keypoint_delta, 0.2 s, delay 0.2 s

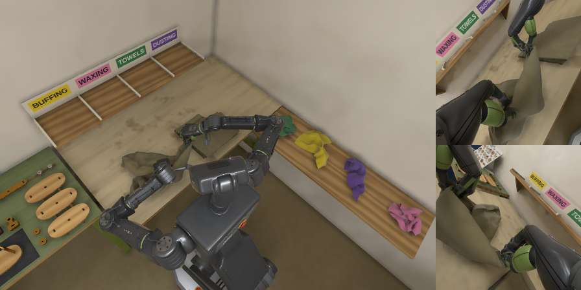R -84 1170 764, -17 98 2, -98 -18 11, 0, tips 15 40 124, 22 50 126, 5 50 127, -12 47 122, -28 86 110. L -162 1166 575, 0 100 -1, 34 0 -94, 0, tips 16 -36 125, 22 -49 125, 9 -53 126, -12 -47 121, -28 -49 109. Base. Camera 1318, 6 84 54, 100 -7 0

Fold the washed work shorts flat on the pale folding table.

R482497509499500501499500501t505535480i496478488m500486492r500500500l500501500 L519490486499501505504501497t505457477i496523488m496513493r500500500 B500500500
